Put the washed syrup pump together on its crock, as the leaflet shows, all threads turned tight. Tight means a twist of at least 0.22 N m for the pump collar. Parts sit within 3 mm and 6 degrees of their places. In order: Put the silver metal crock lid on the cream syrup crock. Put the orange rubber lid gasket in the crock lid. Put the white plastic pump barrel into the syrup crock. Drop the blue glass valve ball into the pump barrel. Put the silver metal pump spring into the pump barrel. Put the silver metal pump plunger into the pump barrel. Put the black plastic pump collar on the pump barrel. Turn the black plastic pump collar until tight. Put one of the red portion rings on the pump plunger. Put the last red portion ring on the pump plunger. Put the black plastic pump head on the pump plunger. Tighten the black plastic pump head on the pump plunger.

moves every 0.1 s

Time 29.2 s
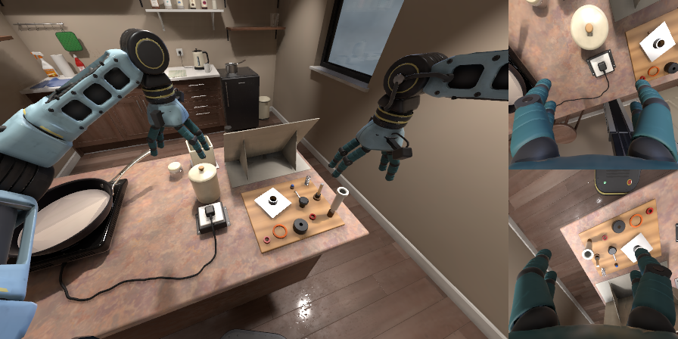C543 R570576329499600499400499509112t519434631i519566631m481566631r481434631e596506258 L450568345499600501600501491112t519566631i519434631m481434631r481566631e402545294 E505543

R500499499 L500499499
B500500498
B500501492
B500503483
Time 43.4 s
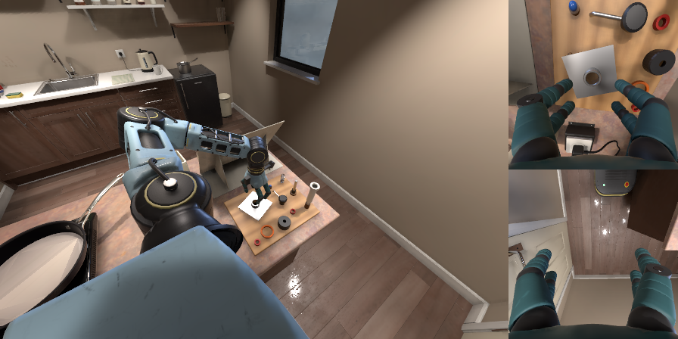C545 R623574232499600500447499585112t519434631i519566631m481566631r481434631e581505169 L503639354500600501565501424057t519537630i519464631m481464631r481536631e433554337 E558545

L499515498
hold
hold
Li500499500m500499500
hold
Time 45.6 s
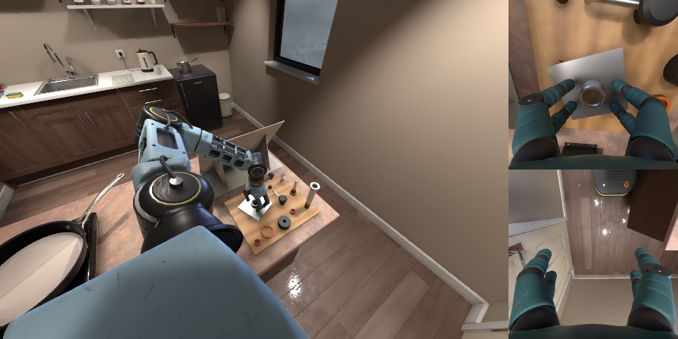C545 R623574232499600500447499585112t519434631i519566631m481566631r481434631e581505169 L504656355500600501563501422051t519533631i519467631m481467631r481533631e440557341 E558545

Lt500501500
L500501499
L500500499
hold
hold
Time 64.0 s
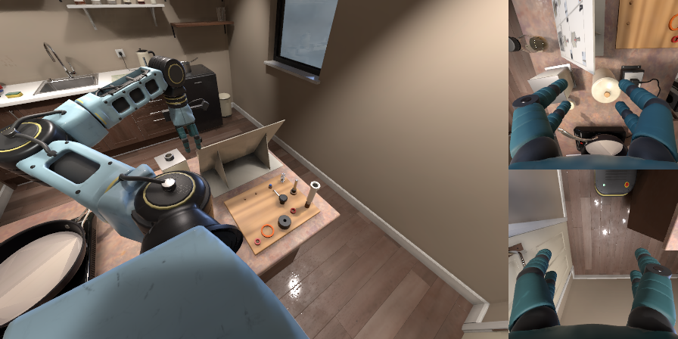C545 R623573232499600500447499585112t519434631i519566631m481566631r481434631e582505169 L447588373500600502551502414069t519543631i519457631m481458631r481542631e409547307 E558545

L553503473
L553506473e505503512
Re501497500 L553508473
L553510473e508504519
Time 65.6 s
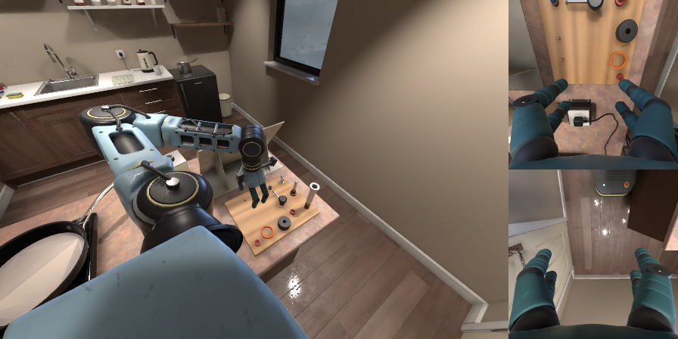C545 R623575232499600500447499585112t519434631i519566631m481566631r481434631e582505169 L500619338500600501553501415069t519543631i519457631m481458631r481542631e425550331 E558545

L532539468
L531541471
L527543475
L522545480
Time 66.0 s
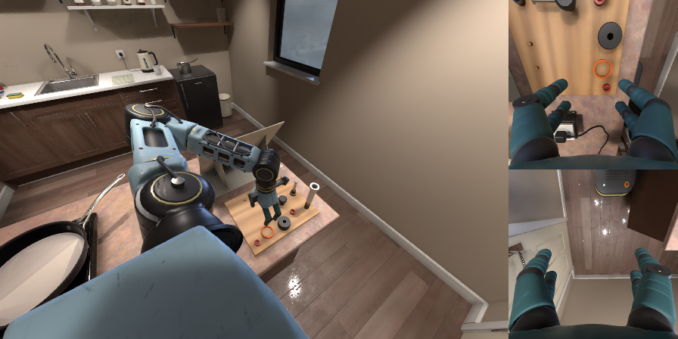C545 R623575232499600500447499585112t519434631i519566631m481566631r481434631e582505169 L511633328500600501553501415069t519543631i519457631m481458631r481542631e438554340 E558545

L515545485
L508543490
L502536494
L499527497
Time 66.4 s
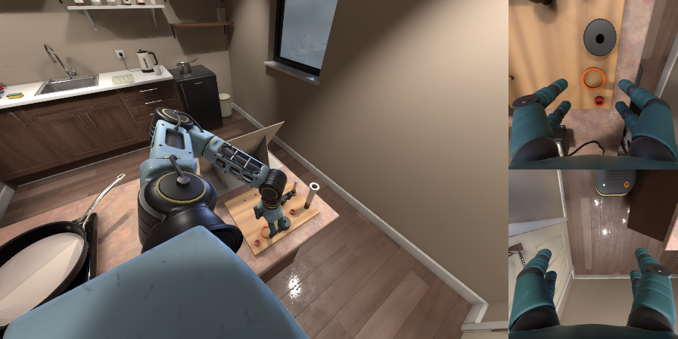C545 R623575232499600500447499585112t519434631i519566631m481566631r481434631e581505169 L515647325500600501553501415069t519543631i519457631m481458631r481542631e446559344 E558545

L498516498
hold
hold
hold
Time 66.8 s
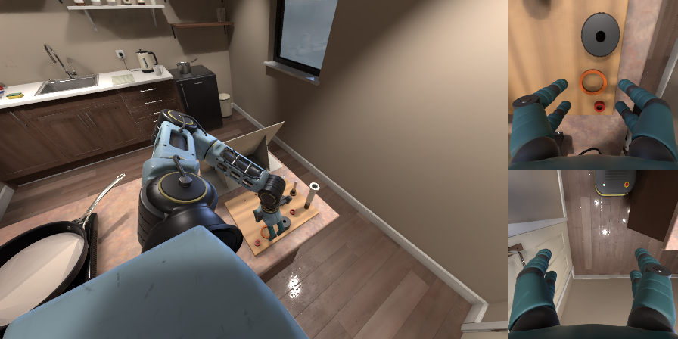C545 R623575232499600500447499585112t519434631i519566631m481566631r481434631e582505169 L514651324501600501553501415069t519543631i519457631m481458631r481542631e448561345 E558545

L500500499
hold
Lt500499500i500501500m500501500r500499500
L500502499
L500505500
L500511500t500495500i500509500m500508500r500492500
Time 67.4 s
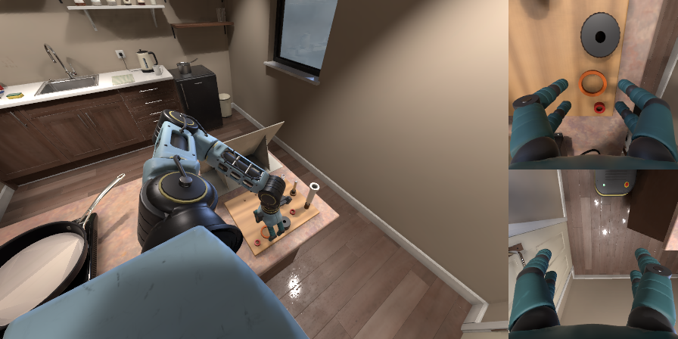C545 R623575232499600500447499585112t519434631i519566631m481566631r481434631e582505169 L515652324501600501553500415068t519542631i519458631m481458631r481542631e448561345 E558545

L500516500500499501500t500496500i500505500m500504500r500496500
L500518500t500492500i500512500m500512500r500488500
L500518499t500499500i500501500m500501500r500499500
L500514499t500499500
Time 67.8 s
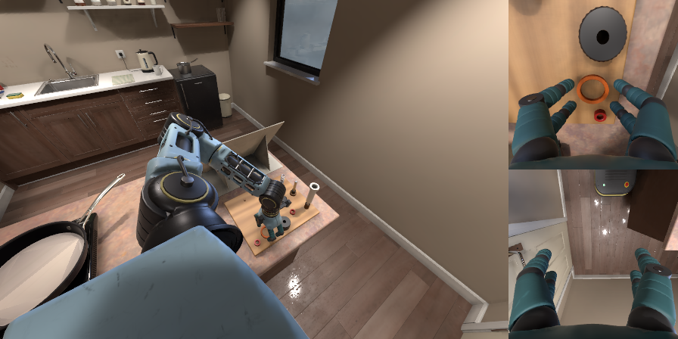C545 R623575232499600500447499585112t519434631i519566631m481566631r481434631e582505169 L515658325500600501554501416054t519536631i519466631m481466631r481534631e451563345 E558545

L500510499t500501500
hold
hold
hold
hold
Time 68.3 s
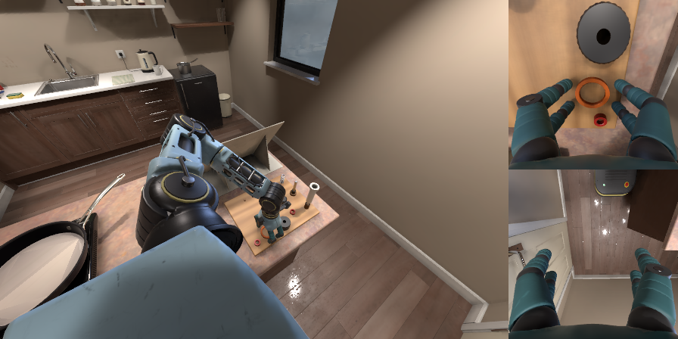C545 R623575232499600500447499585112t519434631i519566631m481566631r481434631e582505169 L515660325500600501554501416057t519537631i519464631m481463631r481537631e452564346 E558545

hold
hold
L499500500
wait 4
L499501499
L499502499
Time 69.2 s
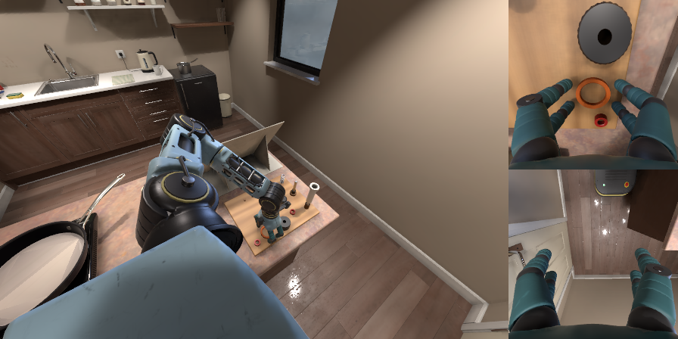C545 R623575232499600500447499585112t519434631i519566631m481566631r481434631e582505169 L515660325500600501554501416057t519537631i519464631m481463631r481537631e452564346 E558545

L499503499
hold
L500502500
L500503500
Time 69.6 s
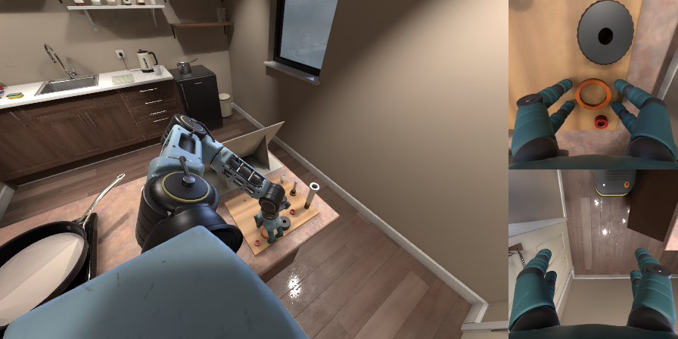C545 R623575232499600500447499585112t519434631i519566631m481566631r481434631e582505169 L515661325500600501554501416057t519537631i519464631m481463631r481537631e452565346 E558545

L499503499
L499499499t500501500
hold
hold
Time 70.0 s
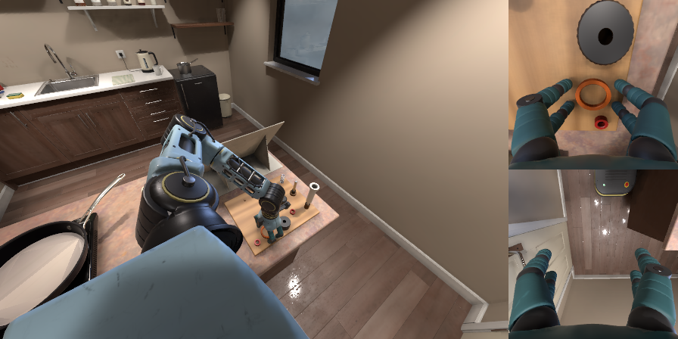C545 R623575232499600500447499585112t519434631i519566631m481566631r481434631e582505169 L515661325500600501554501416057t519537631i519464631m481463631r481537631e452565346 E558545

hold
hold
hold
Lt500495500i500505500m500505500r500495500
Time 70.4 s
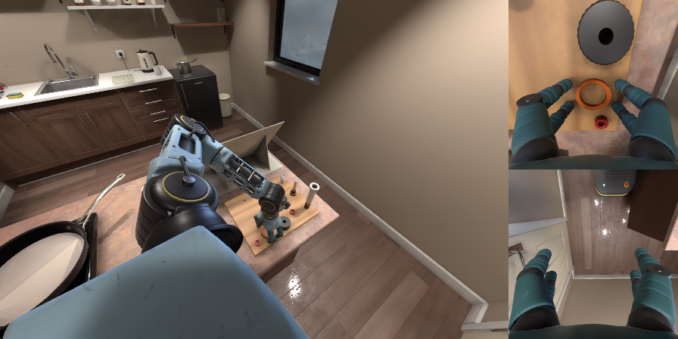C545 R623575232499600500447499585112t519434631i519566631m481566631r481434631e582505169 L515661325500600501554501416057t519537631i519464631m481463631r481537631e452565346 E558545

hold
Lt500495500m500505500r500495500
Lt500495500i500505500m500505500r500495500
Lt500495500i500505500m500505500r500495500
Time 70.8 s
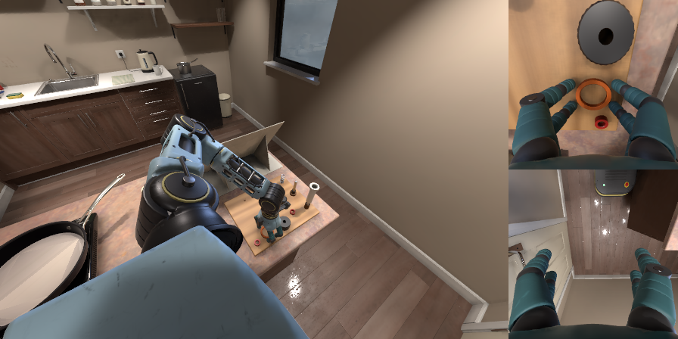C545 R623575232499600500447499585112t519434631i519566631m481566631r481434631e582505169 L515661325500600501554501416047t519532631i519468631m481468631r481532631e452565346 E558545

Lt500495500m500505500r500495500
Lt500495500i500505500m500505500r500495500
L500500499t500495500i500505500m500505500r500495500
Lt500495500m500501500r500501500
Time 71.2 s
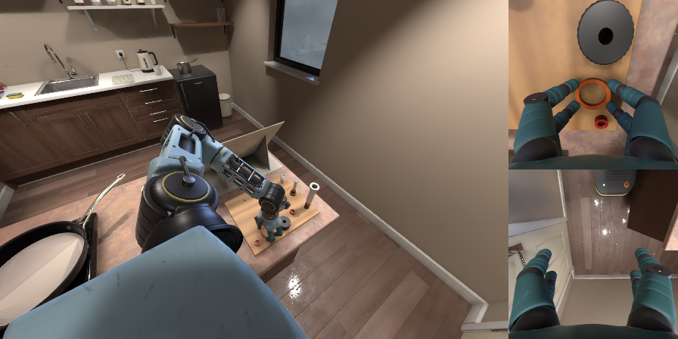C545 R623575232499600500447499585112t519434631i519566631m481566631r481434631e582505169 L515661325500600501554501416038t519527631i519473631m481472631r481528631e452565346 E558545

L500501499t500498499m500505499r500496499
Lt500494499i500509498m500512497r500490498
L499500500t500491497i500516495m500518495r500483495
Lt500490497i500517495m500518495r500483495
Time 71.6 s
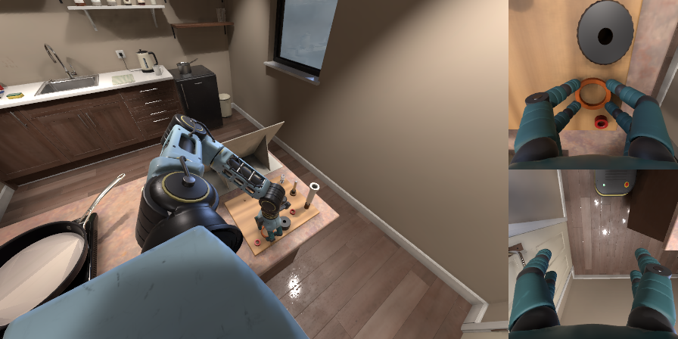C545 R623575232499600500447499585112t519434631i519566631m481566631r481434631e582505169 L515661325500600501554501416033t519524630i519475630m481474631r481525631e453565346 E558545

hold
Lt500493498i500511497m500514496r500487497
Lt500496500i500506499m500509498r500492499
Li500507499m500509499r500491499
Lt500495500i500509498m500510498r500490498
Lt500495499i500510497m500512497r500488497
